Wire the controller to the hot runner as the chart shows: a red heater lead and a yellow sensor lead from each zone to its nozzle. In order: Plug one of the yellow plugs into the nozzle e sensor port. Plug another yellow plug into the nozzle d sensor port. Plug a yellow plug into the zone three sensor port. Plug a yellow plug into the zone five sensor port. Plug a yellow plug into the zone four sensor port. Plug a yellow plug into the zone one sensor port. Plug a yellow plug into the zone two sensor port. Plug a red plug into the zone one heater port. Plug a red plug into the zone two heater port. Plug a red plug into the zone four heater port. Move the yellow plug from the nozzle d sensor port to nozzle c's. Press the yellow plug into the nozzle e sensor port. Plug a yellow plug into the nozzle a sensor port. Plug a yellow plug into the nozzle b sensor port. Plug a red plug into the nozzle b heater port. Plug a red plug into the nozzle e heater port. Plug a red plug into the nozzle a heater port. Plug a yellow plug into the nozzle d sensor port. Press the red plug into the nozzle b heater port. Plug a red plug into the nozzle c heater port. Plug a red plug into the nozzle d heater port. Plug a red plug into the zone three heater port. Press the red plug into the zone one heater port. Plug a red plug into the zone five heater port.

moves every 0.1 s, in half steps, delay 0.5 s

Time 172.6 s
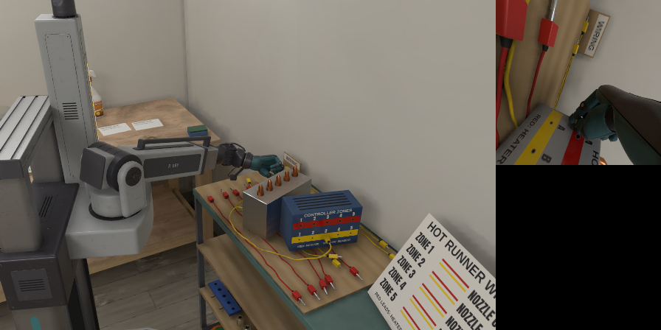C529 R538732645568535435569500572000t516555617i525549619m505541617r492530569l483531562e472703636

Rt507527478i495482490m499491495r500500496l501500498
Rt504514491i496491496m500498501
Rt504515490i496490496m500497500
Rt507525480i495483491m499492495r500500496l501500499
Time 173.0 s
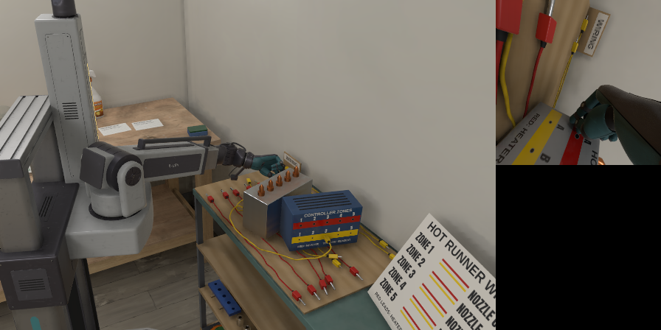C529 R539732644568534435569500573000t515555617i523550620m505540616r491530570l482531563e472703636

Rr500500496l501500498
Ri497481490m499492496l501500498
Ri495483491
Rt506519486i496487493m500496499r500500498
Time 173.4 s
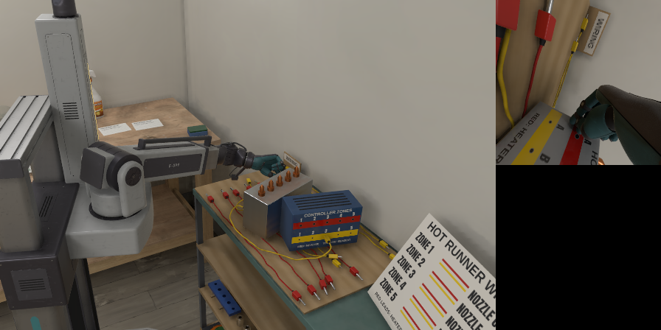C529 R539731644568534435569500573000t514558616i523549619m505540615r492530568l482531561e473703636

Rt505516489i496489495m500497500l501500501
Rt504514491i497490495m500498501r500500499
Rt503507496i497494497m500502503r499500500l501500502
Rt502506497i497495498r499500502l501500503
Rt507525480i495482491m499492496r500500501
Rr500500498l501500500
R512500479t504511493i497491496m500500502l501500500
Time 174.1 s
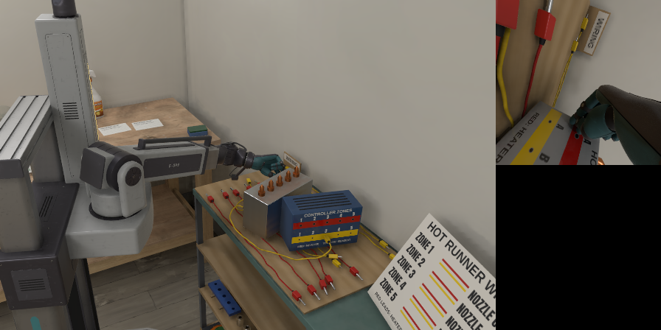C529 R539731644568534435569500572000t515558616i524548619m505539614r492529564l483531558e473703636

R512502479t503508495i498494497m500502503r500500499l501500501
R512504479t503506496i498495497r500500501l501500503
R513506477t502506497i497494498m500503504r499500502
R516506477502504501500t503511493i497492496m500500502
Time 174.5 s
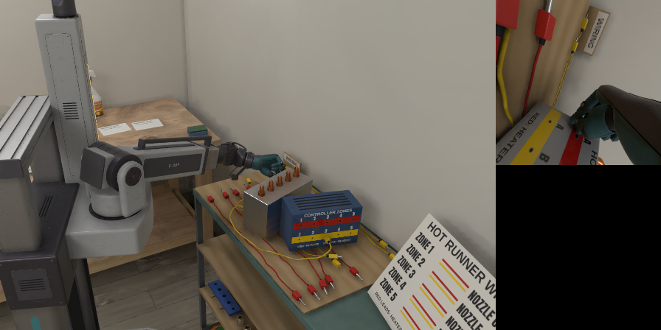C529 R539731644568534435569500573000t515558616i523549619m505539615r492529567l483531559e473703636

R518506476t506521485i495486493m499495498r499500499l501501501
R521508476502506501500t505518488i496487494m499497500r500500497l501501499
R522504474502506501500t503508495i497494497m500503504l501501500
R521502473502506501500t503507496m500504506r500500499l501500501
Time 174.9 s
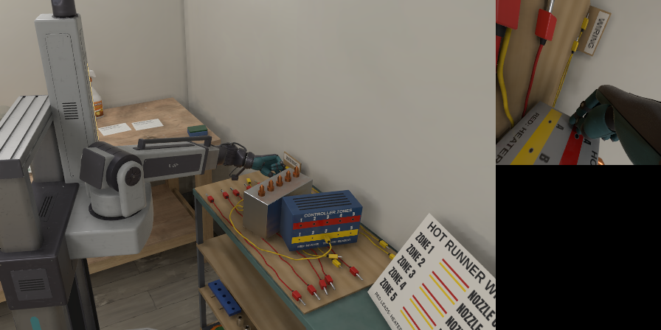C529 R539731644568533435569500573000t515558616i524548619m505539615r492529566l483530559e473703636

R524502472502506501500t504513491i497490495m501502504
R526504472502506501500t506521484i495486493m500498501r500500498l501500500
R527502470t507524481i496484491m498493498r500500497l501500499
R525500471500506500500t507519487i497486493m498495500r500500496
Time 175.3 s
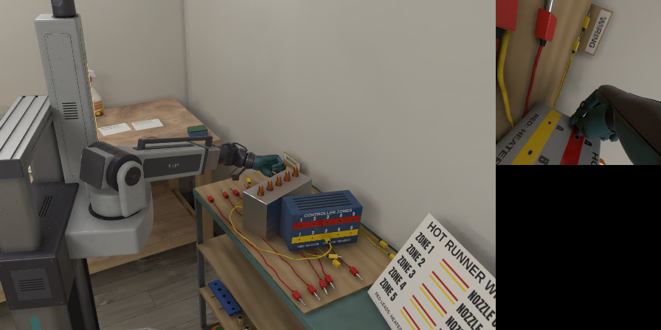C529 R540732644567533433571500571000t515559615i523548619m505537612r492529568l483531560e474704637

R523500470500506500500t505515490i497490495m499498502
R523502470500506500500t504511494i498494497m500502504r499500499l501500501
R524502468502506501500t503506497i498497499m501505506r499500501l501500502
R527502467502506501500t502501500i499499500m501507507r499500502l501500503
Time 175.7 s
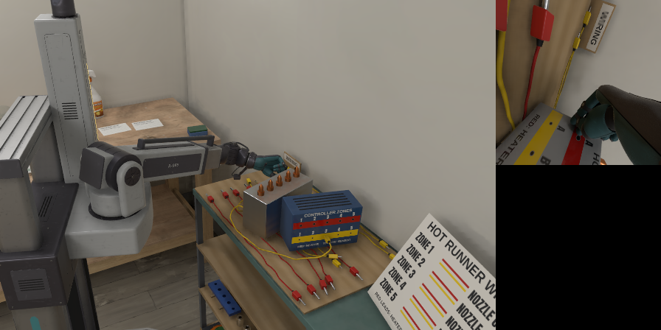C529 R541733644564534431573500568000t514559615i521549619m505536613r492529567l483531560e476704639

R527502467t501496503i500501501m502509509r500500503l501501504
R525504466502504501500t501494504i500502501m501510509r500501504l500501505
R524504465502506501500l500501505
Rr500501503
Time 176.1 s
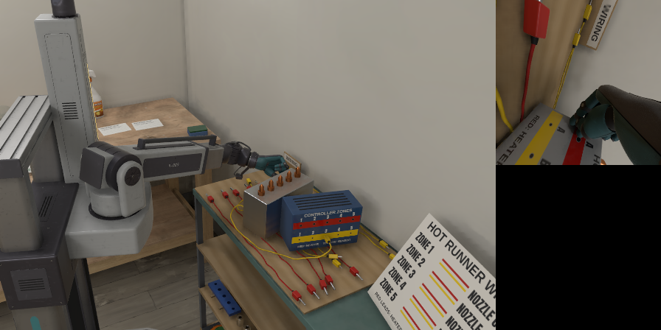C529 R542732644562533429575500566000t515558615i523546618m504534612r492529565l483531559e477704641

Rm501510508l501500503
hold
hold
hold
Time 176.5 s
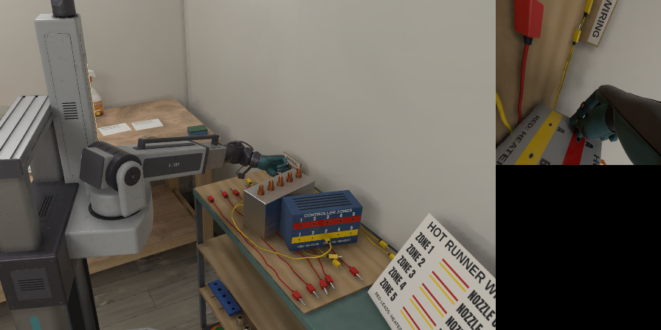C529 R544732644559533427578500563000t515557616i523548619m504534613r492530570l483531562e479704642

Rl500501501
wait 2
R522502467502502501500
R527502467502504501500
R529502469502506501500
R531502468502506501500
R535502470500506500500
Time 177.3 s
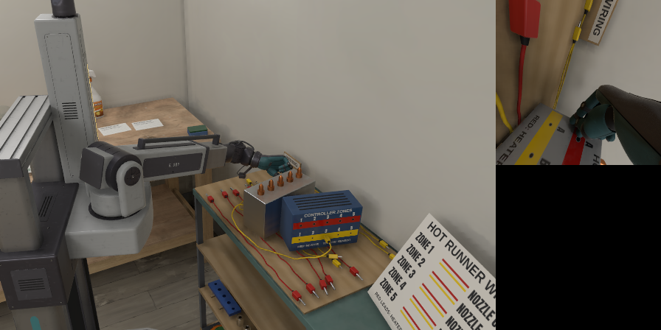C529 R544733644558533426578500562000t515557616i523548619m504534613r492531574l482531566e480704643

R504502498500500500500
hold
Rt501491505i500502501m502515508r499500501l500500502
Rt501490504r499500502
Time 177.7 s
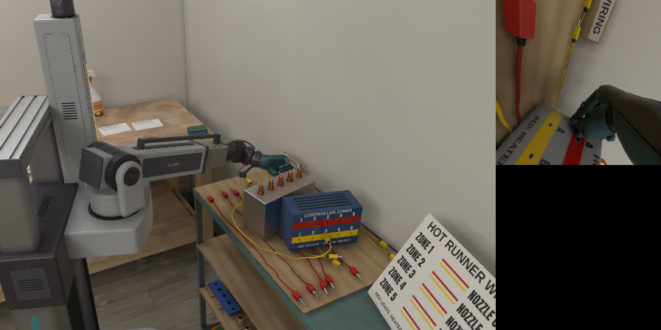C529 R545732644556534425580500560000t515557616i523548619m504534613r492531574l482532566e481704644

Rt501491504l500500503
R510500492t501493503i499500500m502513508
R503500502t501496502i499499499m501512507r500500499l501500500
R499500516t501497502i499498499m501511507r500500498l501500499
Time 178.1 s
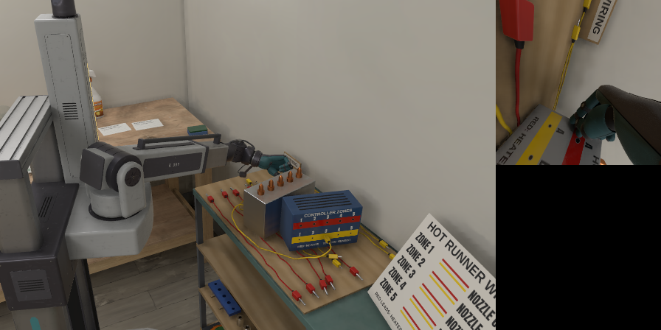C529 R544733644556534425580500560000t515556617i523549619m504535614r492531574l482532566e480705645

R501500527502504501500t502499501i499498499m501509506r500499497l501500498
R506502531502512501500t502502499i499496499m501506504r500499496l501500498
R518508531499520502500t502499500i499497499m501506504l501500498
R529514529499526502500t501498501i499497499m501507504
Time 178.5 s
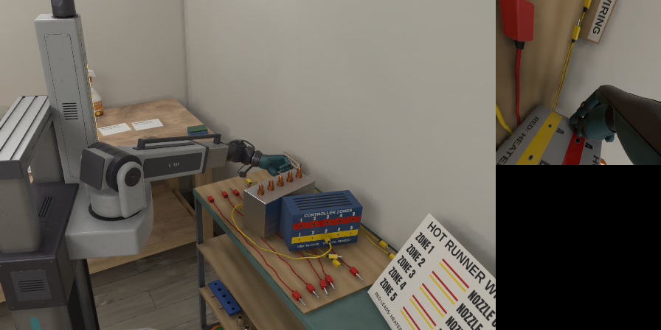C529 R544733644556534424580500560000t515556616i523549619m504536614r491531576l482531569e480705645

R530520523500528500500t501494503i499499500m501509506r500500499
R525524517502524501500l501501501
R519532508502520501500t501495502m501509505
R514540500500514500500t501496502
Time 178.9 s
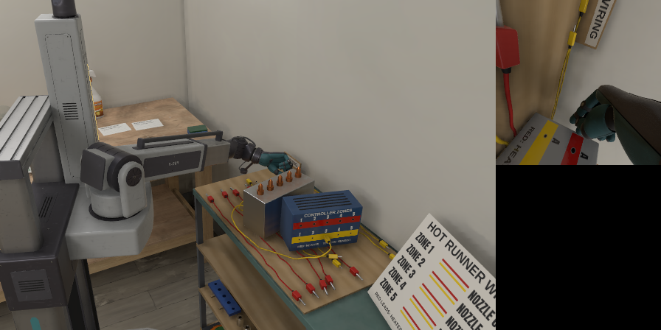C529 R545733650551535421584500554000t515557616i523550620m505539616r491530573l482531566e482705652

R511538495500508500500t501497501i499498499m501508504l501500501
R508528496500504500500t502499500i499497499m501506504l501500500
R504516498t502501499i499496498
Rt502504498i498494498m501504503r500500498l501500499
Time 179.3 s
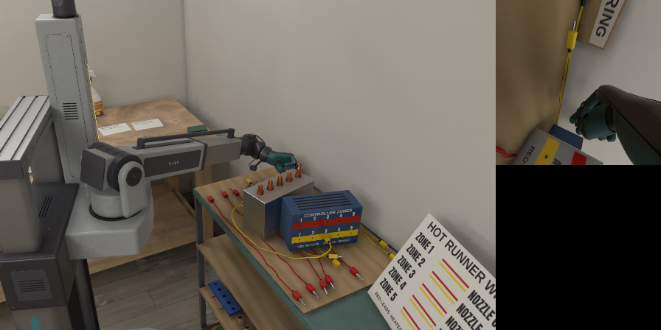C529 R550738655535535413593500537000t515557617i523550620m505539616r492530573l482531565e492709666

R501500498t502501499i499496498m501506504
Rt501500500
Rt501497501i499498499m501508505
Rt501494503i499500500m501509506l501500501
